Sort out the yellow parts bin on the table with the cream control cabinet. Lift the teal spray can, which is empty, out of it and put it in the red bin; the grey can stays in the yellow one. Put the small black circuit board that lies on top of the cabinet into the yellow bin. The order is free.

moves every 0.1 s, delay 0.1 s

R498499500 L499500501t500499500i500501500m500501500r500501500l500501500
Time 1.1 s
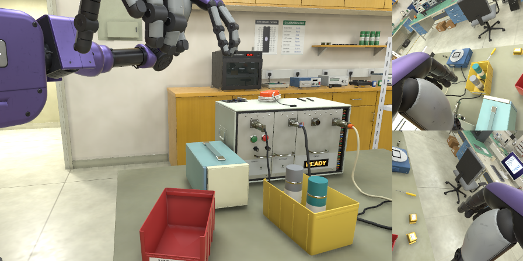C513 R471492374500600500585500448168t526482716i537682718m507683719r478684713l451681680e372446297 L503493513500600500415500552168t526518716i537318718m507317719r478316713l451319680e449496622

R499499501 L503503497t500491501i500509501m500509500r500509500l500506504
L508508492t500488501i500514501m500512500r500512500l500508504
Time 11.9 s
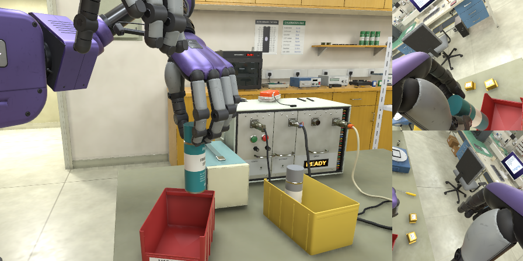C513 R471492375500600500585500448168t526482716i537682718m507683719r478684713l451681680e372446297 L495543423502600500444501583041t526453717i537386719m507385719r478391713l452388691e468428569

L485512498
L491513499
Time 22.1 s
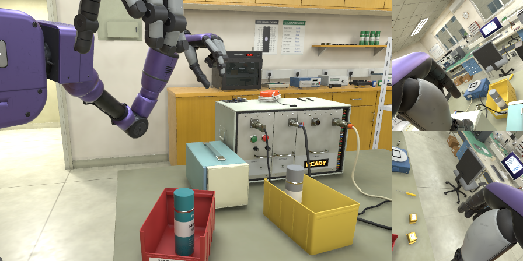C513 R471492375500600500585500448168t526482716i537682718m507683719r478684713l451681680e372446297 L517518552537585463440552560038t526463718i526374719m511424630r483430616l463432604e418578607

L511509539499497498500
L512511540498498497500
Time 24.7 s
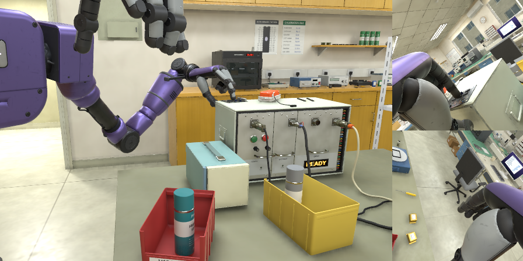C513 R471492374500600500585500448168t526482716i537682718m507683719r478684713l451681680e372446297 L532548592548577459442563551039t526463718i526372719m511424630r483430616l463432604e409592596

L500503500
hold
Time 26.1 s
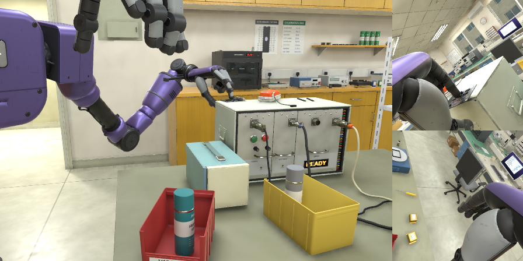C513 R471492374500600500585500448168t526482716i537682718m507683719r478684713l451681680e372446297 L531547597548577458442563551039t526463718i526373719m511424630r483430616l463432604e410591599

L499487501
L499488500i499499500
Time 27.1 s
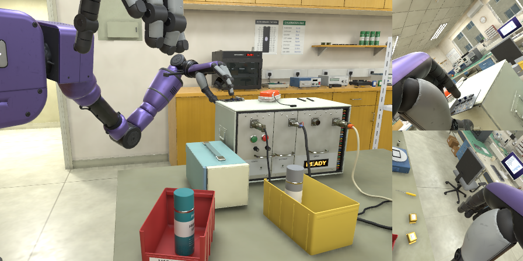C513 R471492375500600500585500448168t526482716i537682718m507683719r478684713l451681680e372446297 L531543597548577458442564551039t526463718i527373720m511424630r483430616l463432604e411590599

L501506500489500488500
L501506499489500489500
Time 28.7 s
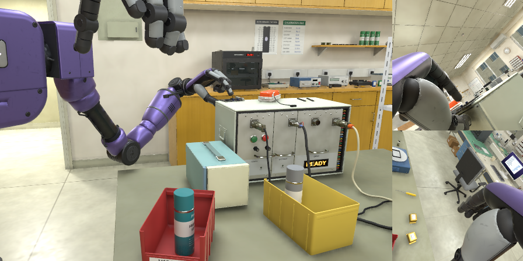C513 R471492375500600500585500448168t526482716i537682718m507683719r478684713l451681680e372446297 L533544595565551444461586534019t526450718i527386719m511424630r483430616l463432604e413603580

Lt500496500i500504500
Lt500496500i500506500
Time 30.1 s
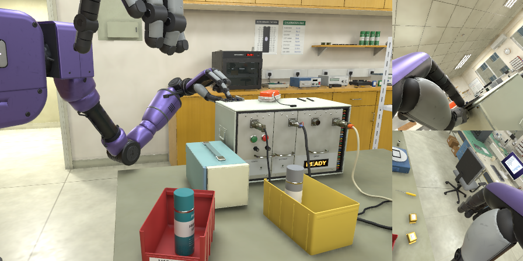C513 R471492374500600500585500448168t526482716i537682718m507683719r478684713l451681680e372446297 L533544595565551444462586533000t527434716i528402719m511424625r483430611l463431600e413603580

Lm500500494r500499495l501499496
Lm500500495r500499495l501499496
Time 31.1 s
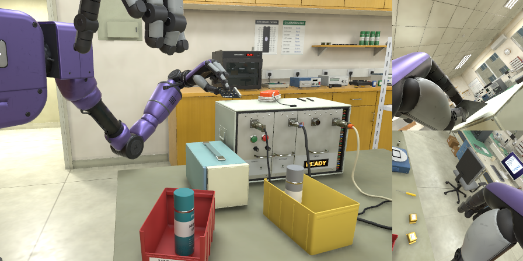C513 R471492375500600500585500448168t526482716i537682718m507683719r478684713l451681680e372446297 L532531600564553444460585535000t526434716i529407718m511421610r483426599l461427589e417595590

L504483484504498503500
L507487473505497504500
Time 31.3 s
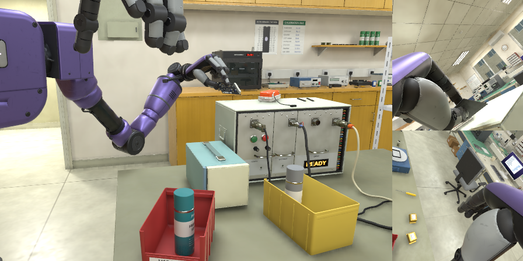C513 R471492375500600500585500448168t526482716i537682718m507683719r478684713l451681680e372446297 L533527598563557447457582537000t526433716i529406719m511421610r483426598l461427589e417593593

L510489465506497505500
L512490457508497505500
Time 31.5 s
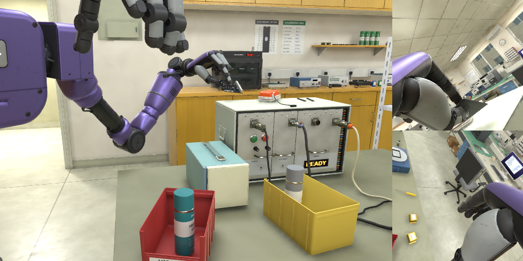C513 R471492375500600500585500448168t526482716i537682718m507683719r478684713l451681680e373446297 L535525591561563451452578540000t526433716i529406719m511421610r483426598l461427589e417591594

L513489451508497505500
L514488448508497505500
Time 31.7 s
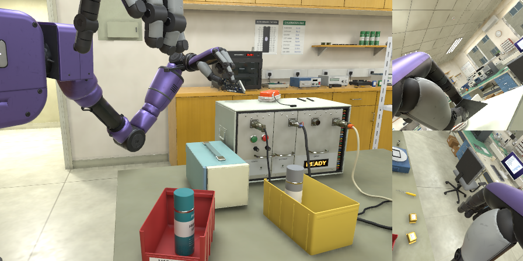C513 R471492375500600500585500448168t526482716i537682718m507683719r478684713l451681680e372446297 L538524582558569457447572544000t526433716i529406719m511421610r483426598l461427589e418589597

L514488448509497505500
L514489448508497505500
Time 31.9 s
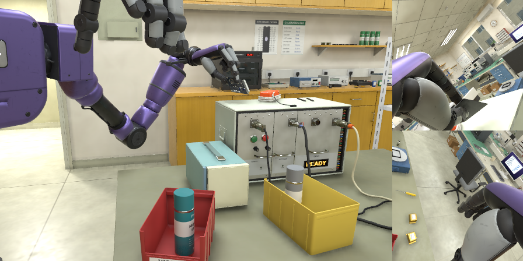C513 R471492375500600500585500448168t526482716i537682718m507683719r478684713l451681680e372446297 L542522570554576463441565548000t526433716i529406719m511421610r483426598l461427589e420583602

L514490449507497505500
L513493450507497504500
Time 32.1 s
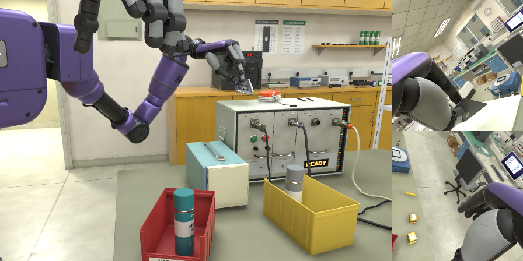C513 R471492375500600500585500448168t526482716i537682718m507683719r478684713l451681680e372446297 L545520559549582471436557551000t526433716i529406719m511421610r483426598l461427589e424576606

L513495450507497504500
L513497450507498504500
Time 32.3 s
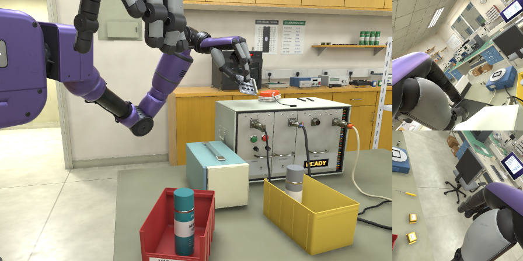C513 R471492375500600500585500448168t526482716i537682718m507683719r478684713l451681680e372446297 L548520549545587478431549553000t526433716i529406719m511421610r483426598l461427589e430567611

L513499453507498503500t504481494r499499499
L512502455506498502500
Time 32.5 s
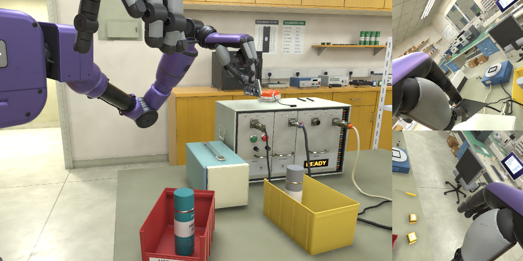C513 R471492375500600500585500448168t526482716i537682718m507683719r478684713l451681680e372446297 L551520538540591485427541555000t526433716i529406719m511421610r483426598l461427589e436555615

L511503457505498502500
L510505462504499502500
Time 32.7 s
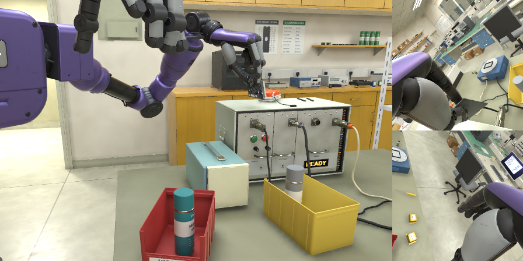C513 R471492375500600500585500448168t526482716i537682718m507683719r478684713l451681680e372446297 L554521529536593492424534555000t526433716i529406719m511421610r482425598l461427589e442543618

L509505467503499501500
L508506469502499501500
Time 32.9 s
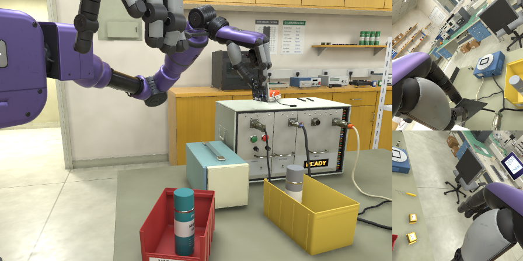C513 R471492374500600500585500448168t526482716i537682718m507683719r478684713l451681680e372446297 L557522521531595498421527556000t526433716i529406719m511421610r482425598l461427589e446529620

L506504475500500500500e512455502
L503503482500501499500
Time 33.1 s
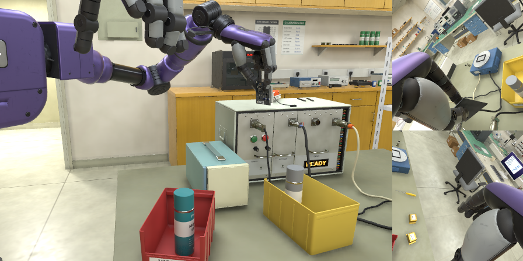C513 R471492375500600500585500448168t526482716i537682718m507683719r478684713l451681680e372446297 L559524514528596503420522555000t526433716i529406719m511421610r482425598l461427589e449516621

L502503485499500498500
L503505487499500499500
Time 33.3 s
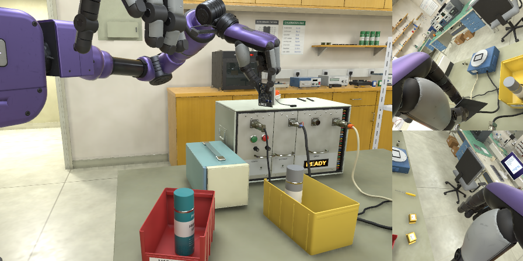C513 R471492375500600500585500448168t526482716i537682718m507683719r478684713l451681680e372446297 L560525511527596505419519556000t526433716i529406719m511421610r482425598l461427589e450507621

L504504487499500500500
L505504485500499501500e504425492
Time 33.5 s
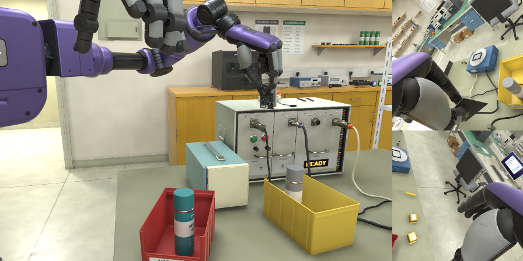C513 R471492375500600500585500448168t526482716i537682718m507683719r478684713l451681680e372446297 L561527507525596507419517556000t526433716i529406719m511421610r482425598l461427589e450494621

L504505482500499501500e508425483
L504507478501500501500
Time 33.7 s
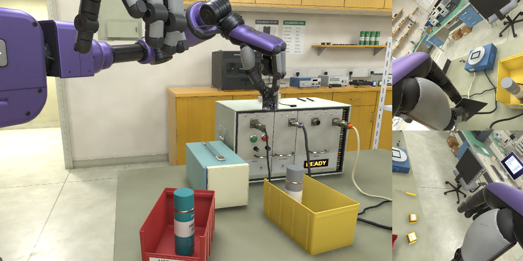C513 R471492374500600500585500448168t526482716i537682718m507683719r478684713l451681680e372446297 L562528504523597509418514555000t526433716i529406719m511421610r482425598l461427589e451480619

L506505478501500500500
L505506479501499500500
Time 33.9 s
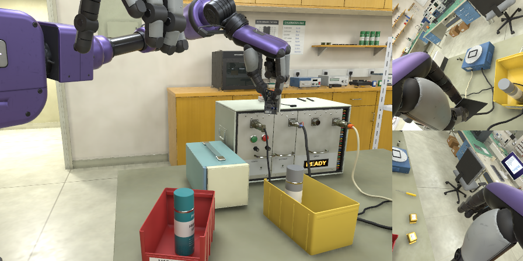C513 R471492374500600500585500448168t526482716i537682718m507683719r478684713l451681680e372446297 L564530499520597513417510555000t526433716i529406719m511421610r482425598l461427589e453465613

L506509478502499501500
L508512472502499502500
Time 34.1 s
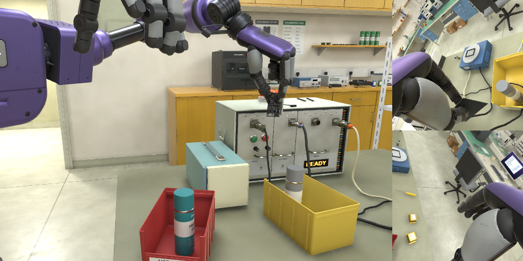C513 R471492375500600500585500448168t526482716i537682718m507683719r478684713l451681680e372446297 L565532495518597516416507554000t526433716i529406719m511421610r482425598l461427589e456454605

L509513469503498502500
L510515467504498503500
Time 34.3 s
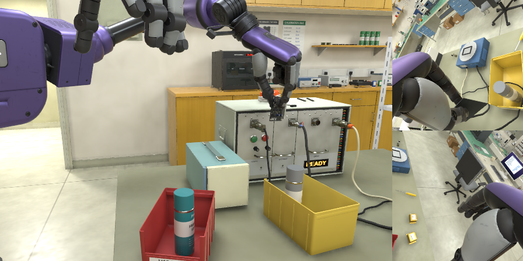C513 R471492375500600500585500448168t526482716i537682718m507683719r478684713l451681680e372446297 L567535489513597520415501553000t526433716i529406719m511421610r482425598l461427589e461444594

L511517464504498503500
L512519461505498504500
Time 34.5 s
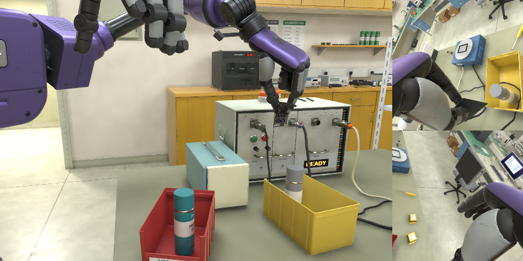C513 R471492374500600500585500448168t526482716i537682718m507683719r478684713l451681680e372446297 L569539481508596525414494551000t526433716i529406719m511421610r482425598l461427589e468437579

L513521458505498504500
L514522456505498503500e536503421
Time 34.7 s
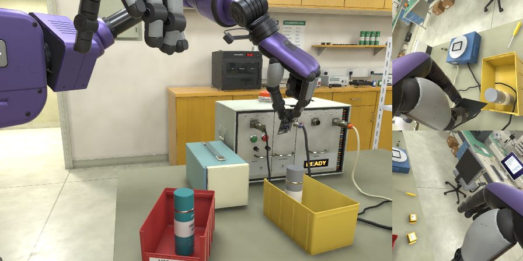C513 R471492375500600500585500448168t526482716i537682718m507683719r478684713l451681680e372446297 L572544473502595531414486548000t526433716i529406719m511421610r482425598l461427589e474433563

L512522460505498502500e533515429
L510521465504499501500e528521439
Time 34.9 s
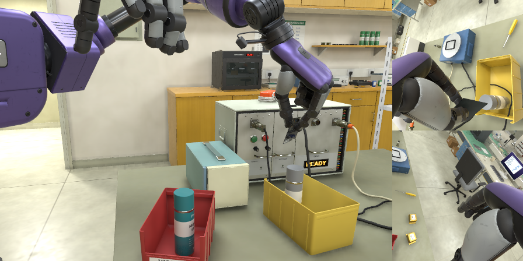C513 R471492374500600500585500448168t526482716i537682718m507683719r478684713l451681680e372446297 L575549464496593537413478545000t526433716i529406719m511421610r482425598l461427589e481435548

L508522471501500500500e525529458
L506522476e522530471
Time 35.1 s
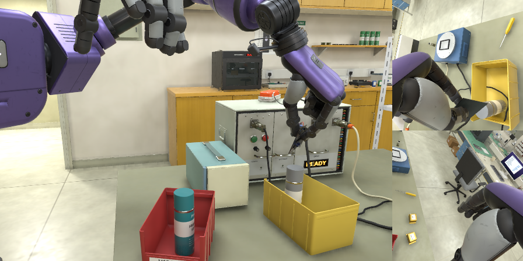C513 R471492374500600500585500448168t526482716i537682718m507683719r478684713l451681680e372446297 L577554456493591541414474543000t526433716i529406719m511421610r482425598l461427589e485439539

L504524483
L503524488
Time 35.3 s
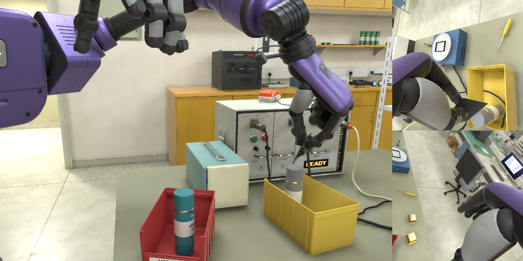C513 R471492375500600500585500448168t526482716i537682718m507683719r478684713l451681680e372446297 L578559451492591541414473543000t526433716i529406719m511421610r482425598l461427589e488443535

L501522494
L500517498
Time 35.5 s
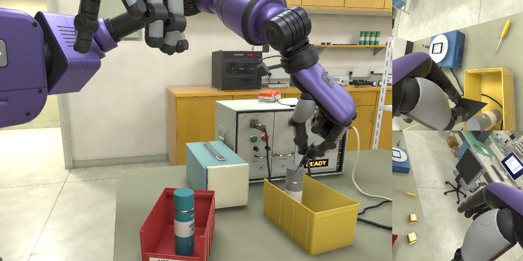C513 R471492374500600500585500448168t526482716i537682718m507683719r478684713l451681680e372446297 L579565449493591541414474543000t526433716i529406719m511421610r482425598l461427589e489445533

L499509501
L499502501
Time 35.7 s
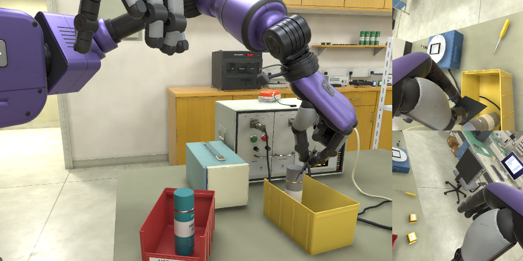C513 R471492374500600500585500448168t526482716i537682718m507683719r478684713l451681680e372446297 L579568448494591540414475544000t527432716i529407719m511421610r482425598l461427589e490446532

Lt504481494i504520492
hold
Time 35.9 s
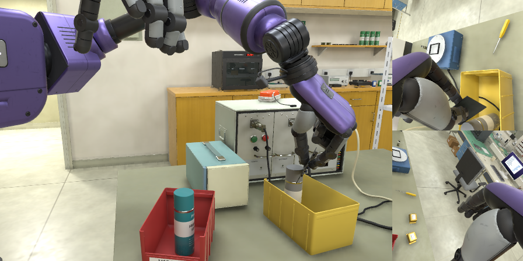C513 R471492375500600500585500448168t526482716i537682718m507683719r478684713l451681680e372446297 L579569448495592540413476544000t527432716i529407718m511421610r482425598l461427589e490446533

hold
hold
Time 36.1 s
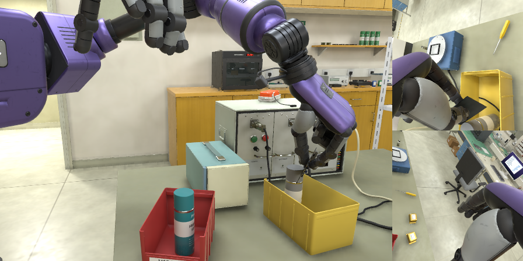C513 R471492374500600500585500448168t526482716i537682718m507683719r478684713l451681680e372446297 L579569448495592539413476544000t528433716i530407719m511421610r482425598l461427589e490446533

L503503497495497497500
L507507493491493495500
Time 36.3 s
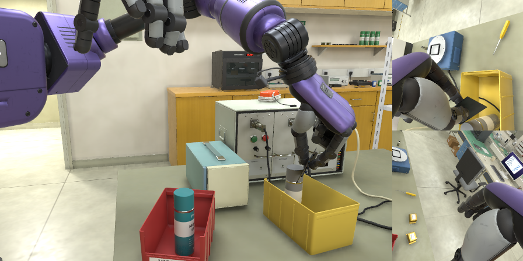C513 R471492374500600500585500448168t526482716i537682718m507683719r478684713l451681680e372446297 L580569448495592538413477544000t528433717i530407719m511421610r482425598l461427589e490446534

L508509493490492495500
L507510494490493495500
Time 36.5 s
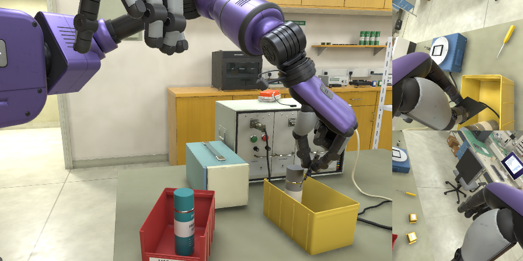C513 R471492375500600500585500448168t526482716i537682718m507683719r478684713l451681680e372446297 L582571445497595531410484540000t528433717i530407719m511421610r482425598l461427589e490447535

L505512496490493495500
L503514497491493495500
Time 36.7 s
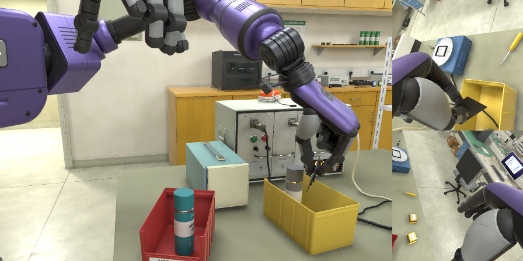C513 R471492374500600500585500448168t526482716i537682718m507683719r478684713l451681680e372446297 L583574443498597524407490536000t528433717i530407719m511421610r482425598l461427589e490448537

L502515499491493494500
L501517500491493494500
